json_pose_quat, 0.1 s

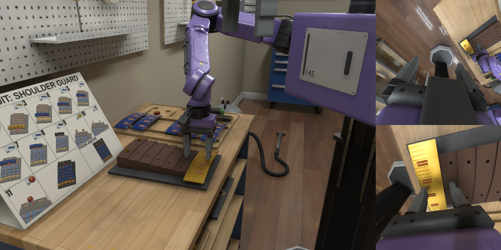R 440 -134 57, 0 0 -100, 78 -62 0, 55. L 485 157 434, 0 0 -100, 0 -100 0, 94. Base. Camera 762 610 462, -34 -87 -36, -93 36 1
{"right": {"position": [0.440, -0.134, 0.057], "rotation": [0.001, -0.900, -0.435, 0.002], "gripper": 0.055}, "left": {"position": [0.485, 0.157, 0.434], "rotation": [0.000, 1.000, 0.000, 0.000], "gripper": 0.094}, "base": [0.000, 0.000, 0.000]}

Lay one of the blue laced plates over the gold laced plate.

{"right": {"position": [0.442, -0.154, 0.076], "rotation": [0.004, -0.902, -0.433, 0.002], "gripper": 0.059}}
